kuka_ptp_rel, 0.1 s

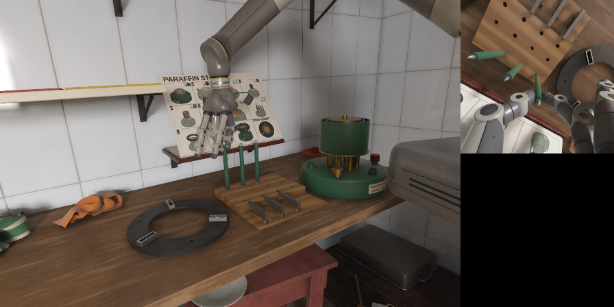R joints -29 41 15 80 -31 71 -116, 558 403 177, 0 0 -100, -79 61 0, 7, tips 0 -15 175, 30 107 171, 0 16 177, -30 99 175. Torso joints 805. Base. Camera -228 487 355, 96 -12 -25, -14 -99 -6

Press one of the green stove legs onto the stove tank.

PTP_REL {A1 0.01, A2 -0.06, A3 0.01, A4 -0.27, A5 -0.09, A6 0.41, A7 -0.21}
GRIP(0.0)
